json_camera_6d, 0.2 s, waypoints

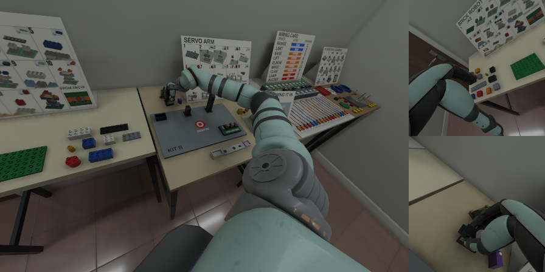R -178 -182 677, -41 66 62, -51 -74 45, 15, tips 13 24 104, 18 52 105, 3 53 105. L -470 66 42, -18 63 75, 73 60 -32, 81, tips 13 10 103, 18 -89 104, 3 -90 105. Base. Head -49 41. Camera 1262, 19 -63 -75
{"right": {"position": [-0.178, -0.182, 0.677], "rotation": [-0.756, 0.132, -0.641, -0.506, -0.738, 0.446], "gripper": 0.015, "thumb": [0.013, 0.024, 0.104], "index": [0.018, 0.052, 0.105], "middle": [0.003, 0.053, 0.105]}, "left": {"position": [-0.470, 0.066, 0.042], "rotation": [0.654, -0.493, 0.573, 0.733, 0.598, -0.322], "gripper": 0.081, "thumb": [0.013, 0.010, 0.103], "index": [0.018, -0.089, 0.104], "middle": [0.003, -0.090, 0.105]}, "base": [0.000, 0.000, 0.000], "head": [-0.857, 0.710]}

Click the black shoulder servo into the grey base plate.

{"right": {"position": [-0.178, -0.182, 0.677], "rotation": [-0.756, 0.132, -0.641, -0.506, -0.738, 0.446], "gripper": 0.000, "thumb": [0.015, 0.042, 0.098], "index": [0.017, 0.040, 0.101], "middle": [0.003, 0.047, 0.103]}, "left": {"position": [-0.469, 0.066, 0.041], "rotation": [0.654, -0.493, 0.574, 0.733, 0.599, -0.322], "gripper": 0.081, "thumb": [0.013, 0.010, 0.103], "index": [0.018, -0.089, 0.104], "middle": [0.003, -0.090, 0.105]}, "base": [0.000, 0.000, 0.000], "head": [-0.857, 0.710]}
